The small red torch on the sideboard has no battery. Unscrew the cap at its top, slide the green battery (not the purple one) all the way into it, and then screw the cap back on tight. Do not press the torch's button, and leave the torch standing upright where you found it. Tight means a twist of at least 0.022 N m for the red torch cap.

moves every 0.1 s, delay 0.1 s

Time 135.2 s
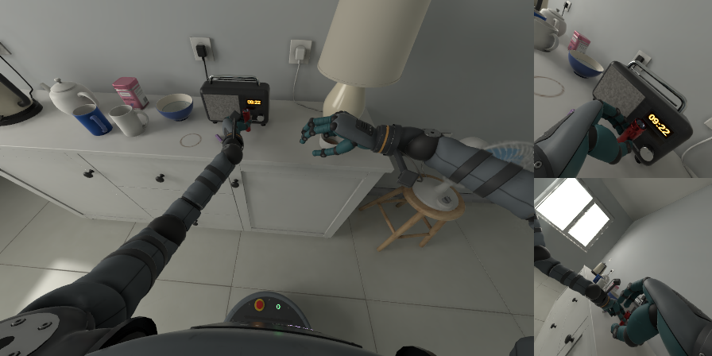C552 R528576334434570528435428525036t515521624i524572625m506573625r490540566l479539560e606553259 L479600395553528580583502444015t515469624i524439625m507440625r490457556l478459551e444595284

hold
L499501499498500500500
L499502500496500500500
L498504501494500500500
L498505500494500500500
L499504499496500500500
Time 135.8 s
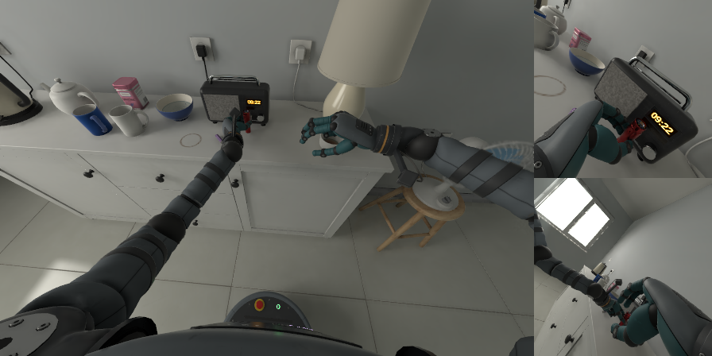C552 R528576334434570528435428525036t515521624i524572625m506573625r490540566l479539560e606553259 L479603396553534578583498444015t515469624i524439625m507440625r490457556l478459551e444594285

L499503499t503484495i498510496m499505498
Lt501494499i499504499m500502500
Lt500501500i500499500m500499500
Lt500501500i500499500m500499500
Lt500501500i500498500m500498500
Lt500502500i500498500m500497500
Lt500505500i500494500m500494500r500501501l500501501
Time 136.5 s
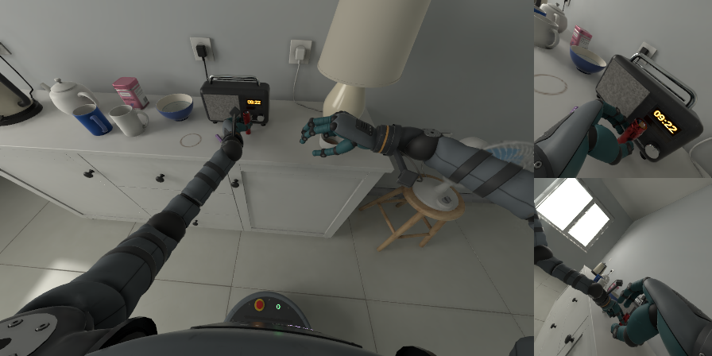C552 R528576334434570528435428525036t515521624i524572625m506573625r490540566l479539560e606553260 L479604396553536577583497444020t516472625i524436625m506438625r490457556l478459551e444594285

Lt500508500i500492500m500491500r500501502l501502503
Lt500505500r500502506l500501505
Lr500501504l500501503
Lr500503504l500500502
Lr500502504l500500502
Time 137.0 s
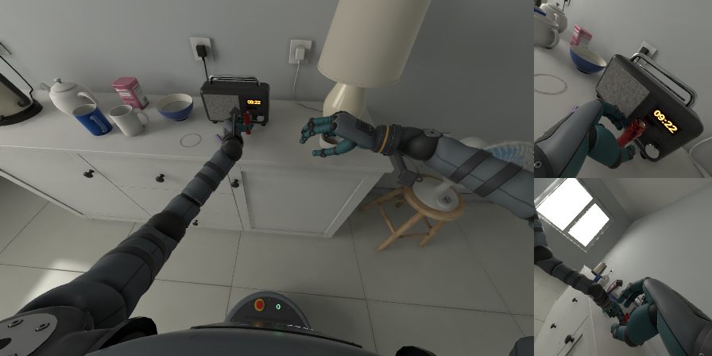C552 R528576334434570528435428525036t515521624i524572625m506573625r490540566l479539560e606553260 L479604396553536577583497444035t515478625i524428626m506428625r490459561l478461555e444594285

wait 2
Lr500499501l501500502
Lr500499501
L498498499r500499501
Ll500500501
hold
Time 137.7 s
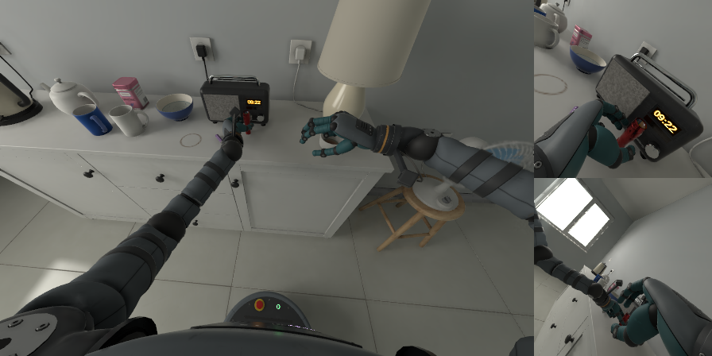C552 R528576334434570528435428525036t515521624i524572625m506573625r490540566l479539560e606553259 L479603396553536577583497444036t515479625i524428626m506428625r490460566l479460559e444594285

hold
L497498495t500505500i500495500m500494501
L494495491t500510500i500490500m500490501
L490490485m500491500
L485485479e478503491
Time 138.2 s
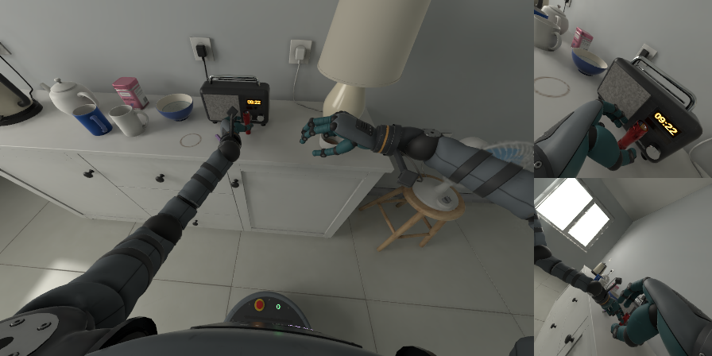C552 R528576334434570528435428525036t515521624i524572625m506573625r490540566l479539560e606553259 L476601392553536577583497445052t515487625i524419626m506419626r490460566l479461559e440595283

L481476473e471501489
L479470469e469498488
L478465468e470495488
L479464469e473492490
L484472476e480493493
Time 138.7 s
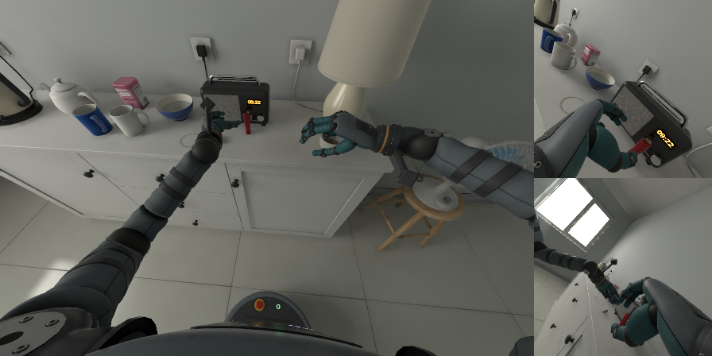C552 R528576334434570528435428525036t515521624i524572625m506573625r490540566l479539560e606553260 L466585377553536577583497445055t515488625i524418626m506418625r490460566l479461559e424594276

L490482485e488495497
L495492493e495497499
Le499498501
hold
hold
hold
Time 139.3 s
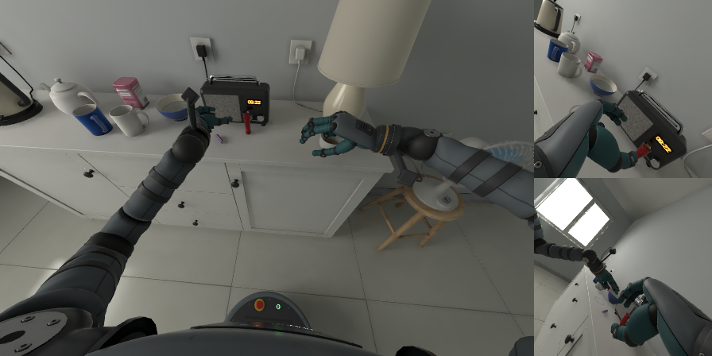C552 R528576334434570528435428525036t515521624i524572625m506573625r490540566l479539560e606553260 L463580373553536577583497444055t515488625i524418625m506418625r490460566l479461559e420592275

hold
hold
hold
hold
hold
L500499498
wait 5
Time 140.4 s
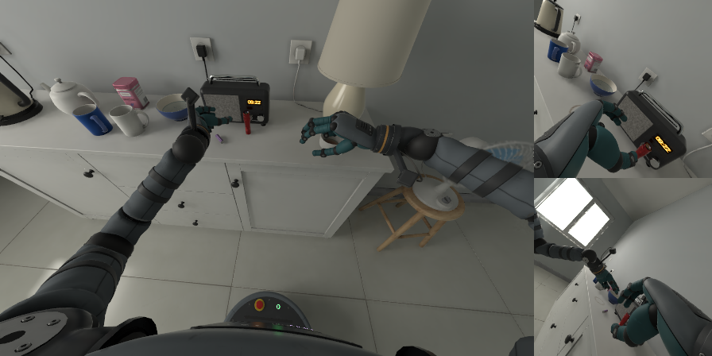C552 R528576334434570528435428525036t515521624i524572625m506573625r490540566l479539560e606553260 L463580373553536577583497444055t515488625i524418626m506418625r490460566l479461559e420592275

hold
hold
hold
hold
hold
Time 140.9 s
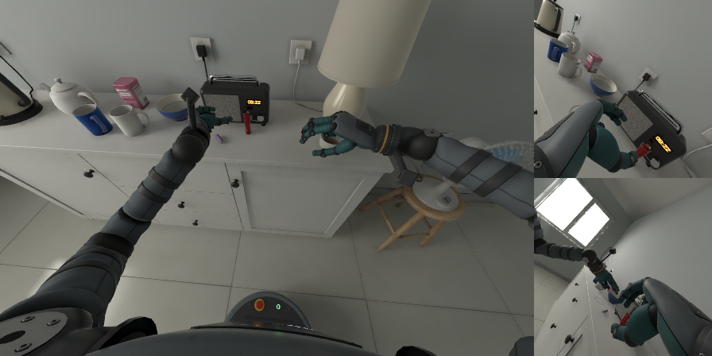C552 R528576334434570528435428525036t515521624i524572625m506573625r490540566l479539560e606553260 L463580373553536577583497444055t515488625i524418626m506418625r490460566l479461559e420592275

done
